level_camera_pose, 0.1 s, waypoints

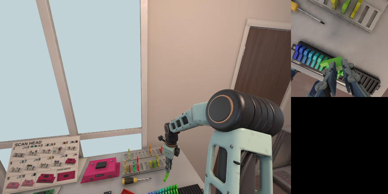R 145 591 461, 0 100 0, 61 0 80, 13. Base. Camera 756, 0 28 96, 100 0 0
R536648365500600500561500580013 B500500500

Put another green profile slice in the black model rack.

R538648364500600500553500585008 B501501500
